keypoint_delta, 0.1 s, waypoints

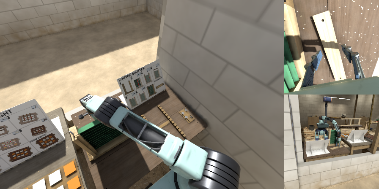R -308 897 420, 1 100 1, -75 0 67, 76. Base. Camera 948, 1 79 61, 100 -1 0

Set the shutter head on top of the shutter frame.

R499522498501501500501501499 B499499500
